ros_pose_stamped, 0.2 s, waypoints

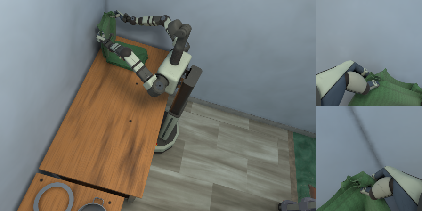R 768 -304 341, 71 68 -18, 70 -71 7, 2, tips 14 29 105, 18 44 106, 3 42 108, -11 40 103. L 719 -90 344, 51 -84 -17, -85 -53 5, 0, tips 17 -29 105, 18 -42 105, 4 -38 105, -11 -38 102. Base. Camera -125 1000 1693, 9 -48 -87, -88 -45 16
right_pose: {position: {x: 0.7678, y: -0.3037, z: 0.3406}, orientation: {x: -0.701, y: -0.312, z: -0.603, w: 0.218}}
right_gripper: {position: 0.0019}
right_thumb: {thumb_x: 0.0141, thumb_y: 0.0288, thumb_z: 0.1051}
right_index: {index_x: 0.0180, index_y: 0.0444, index_z: 0.1062}
right_middle: {middle_x: 0.0026, middle_y: 0.0422, middle_z: 0.1075}
right_ring: {ring_x: -0.0108, ring_y: 0.0400, ring_z: 0.1031}
left_pose: {position: {x: 0.7193, y: -0.0898, z: 0.3443}, orientation: {x: 0.677, y: -0.357, z: 0.552, w: 0.329}}
left_gripper: {position: 0.0000}
left_thumb: {thumb_x: 0.0172, thumb_y: -0.0285, thumb_z: 0.1049}
left_index: {index_x: 0.0175, index_y: -0.0422, index_z: 0.1054}
left_middle: {middle_x: 0.0035, middle_y: -0.0376, middle_z: 0.1048}
left_ring: {ring_x: -0.0107, ring_y: -0.0385, ring_z: 0.1020}
base: {forward: 0.0000, left: 0.0000, turn_left: 0.000}

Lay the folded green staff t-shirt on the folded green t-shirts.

right_pose: {position: {x: 0.7640, y: -0.3028, z: 0.3371}, orientation: {x: -0.702, y: -0.311, z: -0.603, w: 0.218}}
right_gripper: {position: 0.0000}
right_thumb: {thumb_x: 0.0195, thumb_y: 0.0716, thumb_z: 0.0773}
right_index: {index_x: 0.0146, index_y: 0.0162, index_z: 0.0902}
right_middle: {middle_x: 0.0053, middle_y: 0.0250, middle_z: 0.0965}
right_ring: {ring_x: -0.0104, ring_y: 0.0387, ring_z: 0.1024}
left_pose: {position: {x: 0.7158, y: -0.0881, z: 0.3413}, orientation: {x: 0.676, y: -0.358, z: 0.553, w: 0.329}}
left_thumb: {thumb_x: 0.0193, thumb_y: -0.0710, thumb_z: 0.0780}
left_index: {index_x: 0.0148, index_y: -0.0174, index_z: 0.0908}
left_middle: {middle_x: 0.0049, middle_y: -0.0252, middle_z: 0.0973}
left_ring: {ring_x: -0.0106, ring_y: -0.0385, ring_z: 0.1023}
base: {forward: 0.0000, left: 0.0002, turn_left: 0.000}
